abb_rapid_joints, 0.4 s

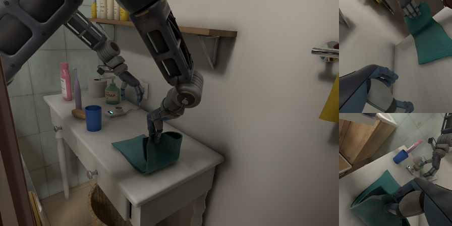R joints 26 36 12 109 39 52 -132, 629 -152 874, 0 2 -100, 4 100 2, 1, tips 13 28 105, 18 43 106, 3 41 106, -10 38 101. L joints 41 44 40 101 20 29 -88, 727 147 892, 3 -1 -100, -53 84 -3, 55, tips 13 -5 104, 17 -73 105, 4 -73 105, -10 -74 103. Torso joints 487. Camera 259 -616 1200, 63 68 -38, 76 -65 8
T_ROB_R: MoveAbsJ [25.8,35.8,12.2,109.4,39.3,52.2,-132.1], vmax, fine, tool0;
T_ROB_R: g_MoveTo 1.5;
T_ROB_R: Set_thumb [12.8,27.7,105.4];
T_ROB_R: Set_index [17.9,42.7,105.6];
T_ROB_R: Set_middle [3.4,40.9,106.4];
T_ROB_R: Set_ring [-9.7,37.7,100.6];
T_ROB_L: MoveAbsJ [41.2,43.5,39.7,101.5,20.3,29.1,-88.3], vmax, fine, tool0;
T_ROB_L: g_MoveTo 55.5;
T_ROB_L: Set_thumb [12.7,-5.2,104.4];
T_ROB_L: Set_index [17.4,-73.1,105.1];
T_ROB_L: Set_middle [3.6,-73.4,105.4];
T_ROB_L: Set_ring [-10.3,-73.6,102.6];
Set_torso [486.6];

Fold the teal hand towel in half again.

T_ROB_R: MoveAbsJ [7.2,31.2,6.8,112.5,29.6,39.3,-112.3], vmax, fine, tool0;
T_ROB_R: g_MoveTo 0.0;
T_ROB_R: Set_thumb [16.9,62.9,87.8];
T_ROB_R: Set_index [15.2,23.4,95.7];
T_ROB_R: Set_middle [4.5,29.3,100.0];
T_ROB_R: Set_ring [-10.0,36.8,100.2];
T_ROB_L: g_MoveTo 55.4;
T_ROB_L: Set_thumb [12.7,-5.0,104.2];
T_ROB_L: Set_index [17.3,-72.8,105.1];
T_ROB_L: Set_middle [3.9,-73.2,105.0];
T_ROB_L: Set_ring [-10.3,-73.8,102.6];
